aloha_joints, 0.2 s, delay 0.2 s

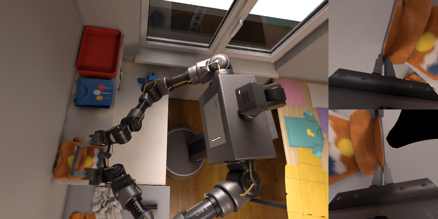R joints 53 1 -62 80 17 -66 -48, 734 40 464, 90 13 -41, 41 6 91, 6. L joints 98 27 -123 94 -16 -48 41, 751 171 465, 91 -11 -41, -41 5 -91, 7. Torso joints 944. Base. Camera 489 202 1434, -16 -32 -93, -99 8 14
[1.707, 0.468, -2.151, 1.640, -0.280, -0.846, 0.712, 0.06, 0.931, 0.015, -1.088, 1.404, 0.299, -1.157, -0.844, 0.05, 0.944, 0.000, 0.000, 0.000]

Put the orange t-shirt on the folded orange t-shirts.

[1.667, 0.491, -2.176, 1.712, -0.233, -0.917, 0.688, 0.06, 0.903, 0.043, -1.187, 1.455, 0.381, -1.184, -0.828, 0.00, 0.944, 0.000, 0.000, 0.000]
